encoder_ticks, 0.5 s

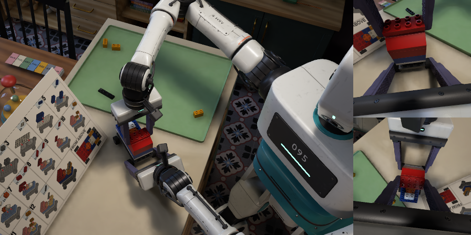R joints -46 108 49 118 -78 86 -48, 373 -350 126, -1 -1 -100, 100 -2 -1, 63. L joints 75 -12 -102 71 86 -27 -9, 372 -330 19, -1 -77 -64, -100 1 0, 89. Torso joints 353. Base. Camera 658 230 1110, -34 -48 -81, -85 52 5
1522,3277,2604,3393,1156,3027,1507,63,2899,1910,886,2859,3023,1737,1946,89,353,0,0,2048

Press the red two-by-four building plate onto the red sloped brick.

1512,3268,2591,3402,1138,3002,1508,53,2904,1910,887,2862,3022,1733,1949,80,351,0,0,2048
